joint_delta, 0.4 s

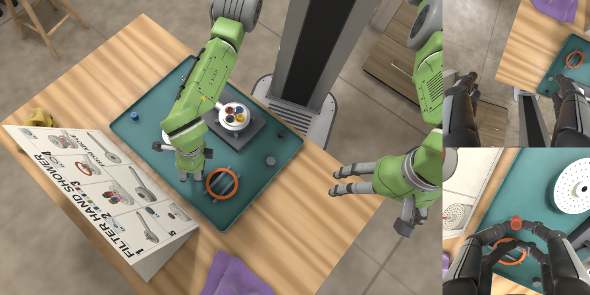R joints 0 27 35 30 144 111 -51, 636 -198 59, 1 0 -100, -97 -25 -1, 14, tips 18 -15 146, 18 15 146, -18 6 142, -18 -5 142. L joints -1 34 58 25 107 163 -162, 632 188 294, 0 0 -100, 0 -100 0, 126, tips 18 74 147, 18 -74 147, -18 -74 147, -18 74 147. Torso joints 807. Base. Camera 869 -20 887, -35 -15 -92, -37 93 -1

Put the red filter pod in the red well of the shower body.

R493425547592446601843486t500515494i500479491m500488494r500512494 L500500500501500499500500 B500500500
